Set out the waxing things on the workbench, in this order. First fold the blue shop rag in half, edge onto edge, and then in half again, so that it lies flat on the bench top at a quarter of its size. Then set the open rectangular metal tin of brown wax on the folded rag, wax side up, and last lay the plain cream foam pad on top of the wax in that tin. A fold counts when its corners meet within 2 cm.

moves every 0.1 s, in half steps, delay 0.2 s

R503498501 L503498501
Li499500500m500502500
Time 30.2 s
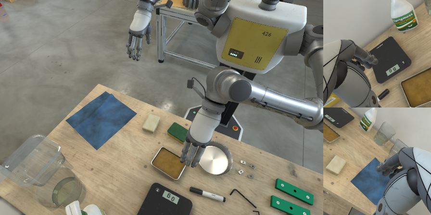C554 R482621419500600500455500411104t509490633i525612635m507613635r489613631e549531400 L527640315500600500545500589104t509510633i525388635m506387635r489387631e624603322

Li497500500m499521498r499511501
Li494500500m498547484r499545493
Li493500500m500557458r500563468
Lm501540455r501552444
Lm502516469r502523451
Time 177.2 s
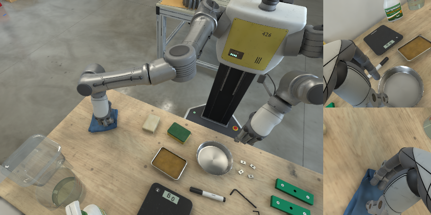C554 R441677372498594535502535406030t515528634i525574636m506574635r489574632e519600374 L572644327486598511563500578017t515472634i516426636m507453580r489457571e678574322

R489476511477524501500
R491482510478522501500
R493486509483518501500
R496488506487512501500
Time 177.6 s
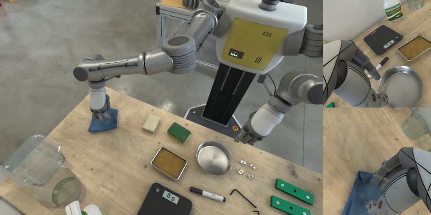C554 R439672372501597522488522403030t515528634i525574636m506574635r489574632e518594375 L572644327486598511563500578017t515472634i516426636m507453580r489457571e678574322

R497492503491508499500
R499496503496504500500
R500498504498502501500
hold
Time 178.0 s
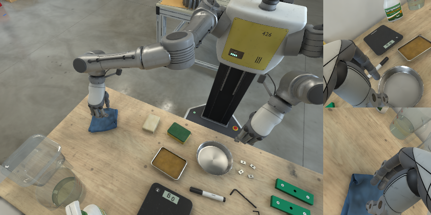C554 R438671373503599514480514403030t515528634i525574636m506574635r489574632e516591377 L572644327486598511563500578017t515472634i516426636m507453580r489457571e678574322

R503498501
hold
hold
hold
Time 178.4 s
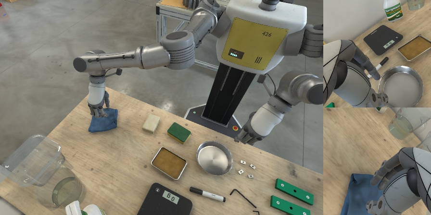C554 R438671373503599514480514403030t515528634i525574636m506574635r489574632e516591377 L572644327486598511563500578017t515472634i516426636m507453580r489457571e678574322

R503498501
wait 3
Rt500498500i500502500m500499500
Rt498491502i498511502m499490494r500495497
Rt496478502i496524502m499477475r499479484
Rt495469499i494531499m500476459r500469461
Rt496472497i494525497m501488459r501477451
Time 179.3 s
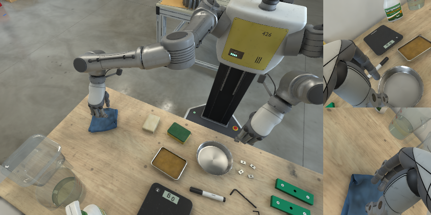C554 R438671373503599514480514403036t514522636i524582637m506567631r489570629e516591376 L572644327486598511563500578017t515472634i516426636m507453580r489457571e678574322

Ri495514497m501497472r501492461
Rr501501480
Ri499502499
Ri500501500
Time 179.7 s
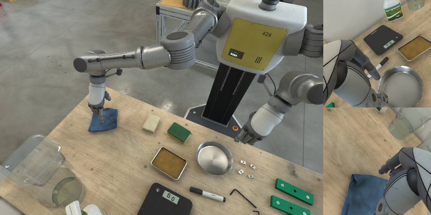C554 R438670373503599514480514403073t509490633i516611634m506548582r489543574e516591376 L572644327486598511563500578017t515472634i516426636m507453580r489457571e678574322

hold
hold
hold
R499500507498508501500t501505501i500497501
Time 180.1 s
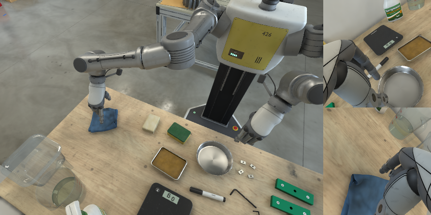C554 R438671373503599514480514403074t509490633i516613634m506547581r490543572e516591376 L572644327486598511563500578017t515472634i516426636m507453580r489457571e678574322

R496500511498516501500t501508501i500494501
R495502513498522501500t502511501i500491501
R494502516497526503500t502510500i500490500
R493504518497532503500t502510500i500490500e509500496
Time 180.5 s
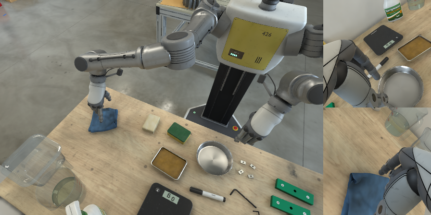C554 R437671374504599512471513405062t510498634i516605636m506547581r490543572e517591376 L572644327486598511563500578017t515472634i516426636m507453580r489457571e678574322

R491502519497534503500t502509500i500490500
R491502519497534503500t502510500i500490500
R491502519495534504500t502510500i500490500
R491504519496536506500t502509500i500490500
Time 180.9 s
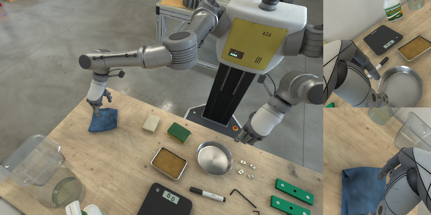C554 R436672377504599509451510413045t512509634i516594636m506547581r490543572e518591376 L572644327486598511563500578017t515472634i516426636m507453580r489457571e678574322

R492504521498536505500t502509500i500490500
R491504519497534503500t500505499i500492499m500500498r500500499e513504494
R491504519497534503500t500496500i500499500m500500499
R490504522497534503500t500497500i500499500
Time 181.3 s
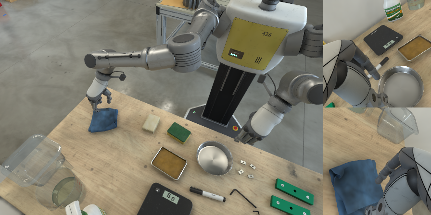C554 R433673381503600506430506429027t514521634i517581636m506547581r490543572e521592374 L572644327486598511563500578017t515472634i516426636m507453580r489457571e678574322

R491504519497534503500t500502500m500500501
R493506518497534503500t500509499i500492499m500499500
R494506516498536505500t502520496i502480495m500500497r500500497
R495508513498536505500t500500501i500501500m500500501r500500501e517512493
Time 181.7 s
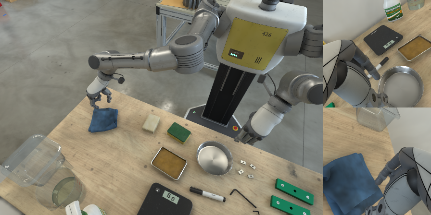C554 R431675385502600502413503451024t514522634i517578635m507547580r490543571e524593373 L572644327486599511563500578017t515472634i516426636m507453580r489457571e678574322

R497510512497534503500t499495501
R496512511499534503500m500500502
R498516510500534500500
R498514505500530500500i499501500
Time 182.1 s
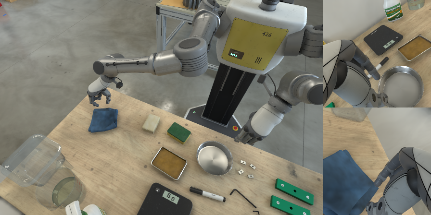C554 R429677387500600499403500475022t514524634i517578635m507547580r490543572e527595372 L572644327486598511563500578017t515472634i516426636m507453580r489457571e678574322

R499512503501524502500
R501508502501518502500
R502506504501512502500
R502502504502506499500
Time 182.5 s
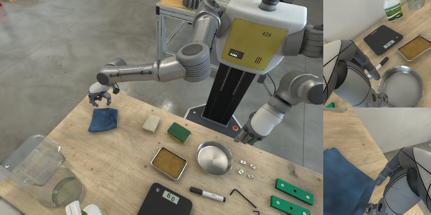C554 R429680388500600499400500493024t514523634i516579635m507547580r490543572e530600371 L572644327486598511563500578017t515472634i516426636m507453580r489457571e678574322

R501500502502502499500
R501500502
hold
hold
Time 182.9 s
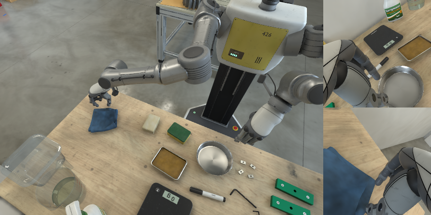C554 R429680388500600500400500496024t514523634i516579635m507547580r490543572e531601370 L572644327486598511563500578017t515472634i516426636m507453580r489457571e678574322

hold
R502498504
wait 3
R499506503e492506501
R496516502e492510501 Le497504497
R496524502e490518502
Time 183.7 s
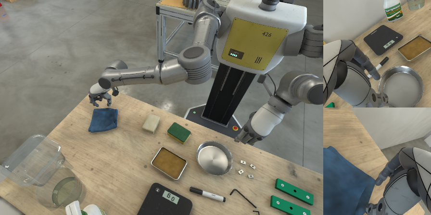C554 R429681388500600500400500496024t514523634i516579635m507547580r490543572e531601370 L572644327486598511563500578017t515472634i516426636m507453580r489457571e678574322

R498526501e498524501
R500518500e498514501
R503514503
R502504504
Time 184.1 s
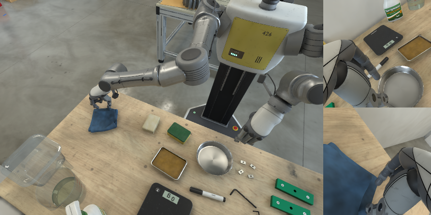C554 R428686387500600500400500496024t514523634i516579635m507547580r490543572e529604371 L572644327486598511563500578017t515472634i516426636m507453580r489457571e678574322

hold
hold
hold
R501500502
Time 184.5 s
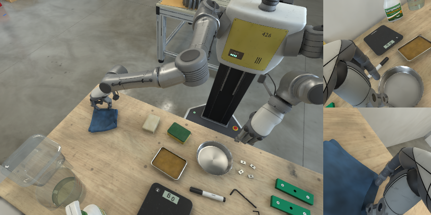C554 R428687388500600500400500496024t514523634i516579635m507547580r490543572e529604371 L572644327486598511563500578017t515472634i516426636m507453580r489457571e678575322

R501502502
R501504502
R501506502
R501506502
R502506504
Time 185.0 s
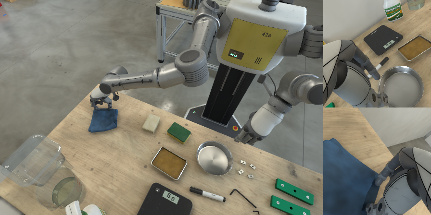C554 R428688387500600500400500496024t514523634i516579635m507547580r490543572e529604371 L572644327486598511563500578017t515472634i516426636m507453580r489457571e678575322

R503508503
hold
Rt500502500i500498500
R501506502t500504500i500496500
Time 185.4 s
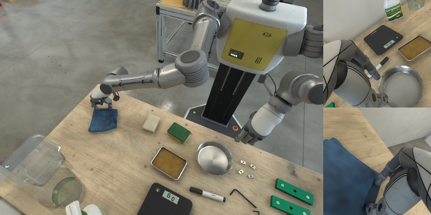C554 R428688387500600500400500496023t514524634i516579635m507547580r490543572e529605371 L572644327486598511563500578017t515472634i516426636m507453580r489457571e678575322

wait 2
Rt500503500i500496500
hold
Rt500503500i500495500
R502506504t500503500
Ri501494500
Rt501503501i501494500
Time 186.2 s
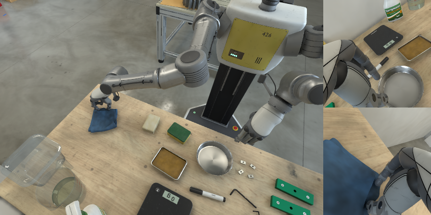C554 R428688387499600500400499496017t515529634i516577636m507547580r490543572e529605371 L572644327486598511563500578017t515472634i516426636m507453580r489457571e678575322

Ri500494500
Rt500504500i500493499
Rt501506500i500493500
Ri501493500
R501506502t501506500i501494500
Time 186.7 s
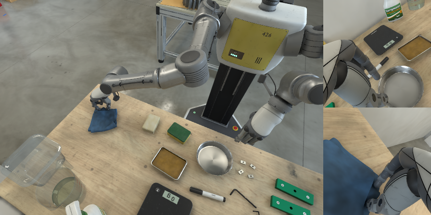C554 R428688387500600500400500496013t515531635i516573636m507547580r490543572e529605371 L572644327486598511563500578017t515472634i516426636m507453580r489457571e678575322

R501506502t501506499i501492499
Rt501506499i501492499
Rt501505500i501493500
Ri501495500
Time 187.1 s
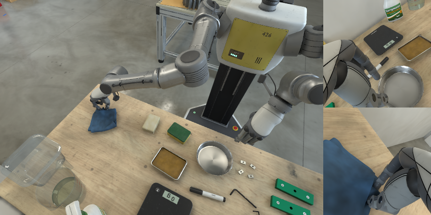C554 R428688387500600500400500496002t516538634i517565636m507547580r490543572e529605371 L572644327486598511563500578017t515472634i516426636m507453580r489457571e678575322

Rt501503500i501494500
Rt501505500i501493499
R503504503i501493499
Rt501506500i501492498
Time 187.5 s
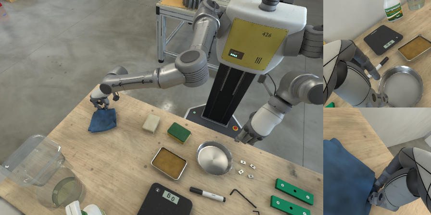C554 R428688387500600500400500496000t517542635i517560637m507547580r490543572e529605371 L572644327486598511563500578017t515472634i516426636m507453580r489457571e678575322

Rt501507500i500495499
R501506502t502516494i503482494m500500499r500500498
Rt504529487i506469486m500500496r500500497
Rt505538480i508459479r500500497
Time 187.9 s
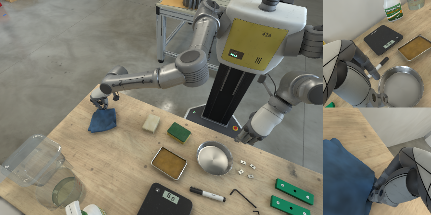C554 R428688387500600500400500496000t517544636i517561637m507547580r490543572e529605371 L572644327486598511563500578017t515472634i516426636m507453580r489457571e678575322

R502504504t505538481i508461479m500500497r500500497
Rt505538481m500500497r500500497
Rt505538481m500500497r500500497
Rt505538481m500500497r500500497
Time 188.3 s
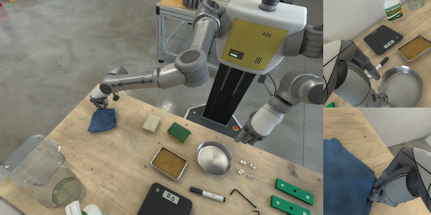C554 R428688387500600500400500496000t517544636i517559636m507547576r490544568e529605371 L572644327486598511563500578017t515472634i516426636m507453580r489457571e678575322

Rt505538481m500500497r500500497
Rt505538481m500500497r500501497
R503496501500502500500t505538481m500500497r500501497
R502484499t505538481m500501497
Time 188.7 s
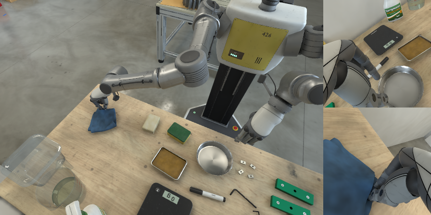C554 R428688387500600500400500496000t517544636i517559636m507547572r490544564e529605371 L572644327486598511563500578017t515472634i516426636m507453580r489457571e678575322

R500464496t505538481r499501498
R501448493t505538481m500501498
R502440490t505538481r500502499e510472498
R502434484t505538481e514466498
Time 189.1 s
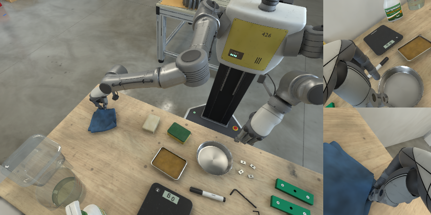C554 R428685387500600500400500497000t517544636i517559636m507548569r489545561e530603371 L572644327486598511563500578017t515472634i516426636m507453580r489457571e678575322

R501434478t505538481r500501500
R501436476t505538481
R499432478t505538481
R503432486t505538481
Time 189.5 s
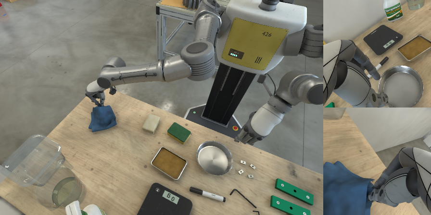C554 R428670382500600500400500497000t517544636i517559636m507548568r489547560e534595370 L572644327486598511563500578017t515472634i516426636m507453580r489457571e678574322

R501432497t505538481e505472502
R500430511t505538481e502460506
R501432522t505538481
R500434526t505538481
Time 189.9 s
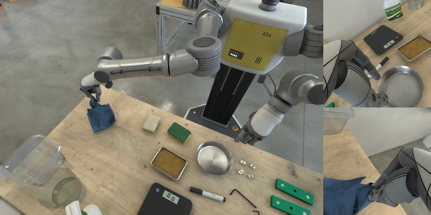C554 R428656380500600500400500497000t517544636i517559636m507548568r489547560e536588371 L572644327486598511563500578017t515472634i516426636m507453580r489457571e678574322

R500434526t505538481
R500434526t505538481
R500434526t505538481e496464511
R499434529t505538481e497460512
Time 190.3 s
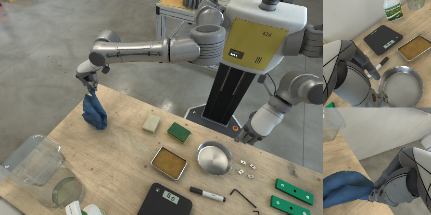C554 R428642384500600500400500497000t517544636i517559636m507548568r489547560e536580372 L572644327486598511563500578017t515472634i516426636m507453580r489457571e678574322

R501438528t505538481
R501448523t505538481
R499460518t505538481
R498470512t505538481
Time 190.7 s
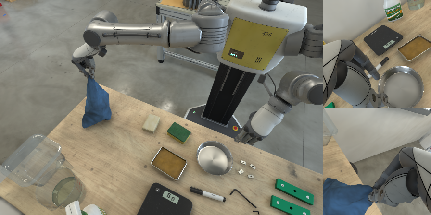C554 R428629390500600500400500497000t517544636i517559636m507548568r489547560e536572375 L572644327486598511563500578017t515472634i516426636m507453580r489457571e678574322

R499482509t505538481
R502492506t505538481
Rt505538481
Rt505538481
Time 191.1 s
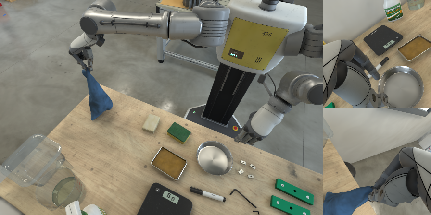C554 R428624392500600500400500497000t517544636i517559636m507548568r489547560e536570376 L572644327486598511563500578017t515472634i516426636m507453580r489457571e678574322

R501498502t505538481
Rt505538481
Rt505538481
Rt505538481
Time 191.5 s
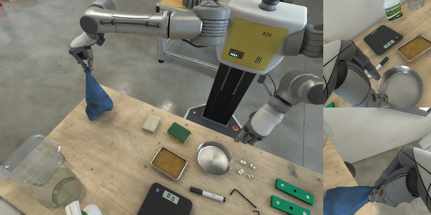C554 R428623392500600500400500497000t517544636i517559636m507548568r489547560e536570376 L572644327486598511563500578017t515472634i516426636m507453580r489457571e678574322

Rt505538481
Rt505538481
Rt505538481
Rt505538481
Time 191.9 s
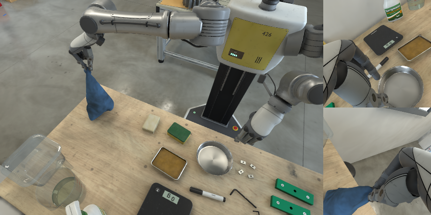C554 R428624392500600500400500497000t517544636i517559636m507548568r489547560e536570376 L572644327486598511563500578017t515472634i516426636m507453580r489457571e678574322

Rt505538481
Rt505538481
Rt505538481
Rt505538481
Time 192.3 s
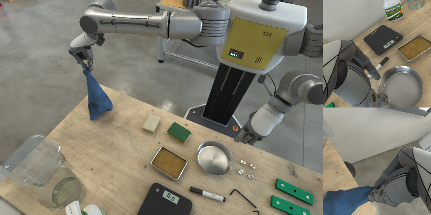C554 R428624392500600500400500497000t517544636i517559636m507548568r489547560e536570376 L572644327486598511563500578017t515472634i516426636m507453580r489457571e678574322

Rt505538481
Rt505538481
Rt505538481
Rt505538481
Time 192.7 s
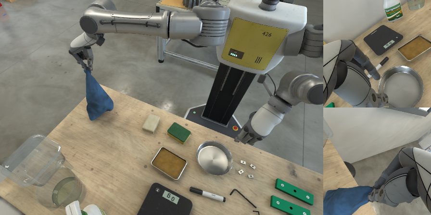C554 R428624392500600500400500497000t517544636i517559636m507548568r489547560e536570376 L572644327486598511563500578017t515472634i516426636m507453580r489457571e678574322

Rt505538481
Rt505538481
Rt505538481
Rt505538481
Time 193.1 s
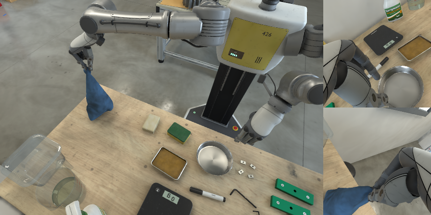C554 R428624392500600500400500497000t517544636i517559636m507548568r489547560e536570376 L572644327486598511563500578017t515472634i516426636m507453580r489457571e678574322

Rt505538481
Rt505538481
Rt505538481
Rt505538481
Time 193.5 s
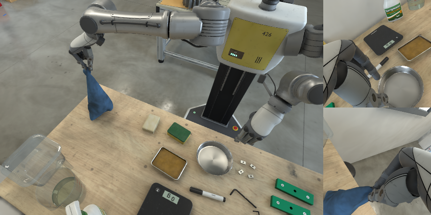C554 R428624392500600500400500497000t517544636i517559636m507548568r489547560e536570376 L572644327486598511563500578017t515472634i516426636m507453580r489457571e678574322

Rt505538481
Rt505538481
Rt505538481
Rt505538481
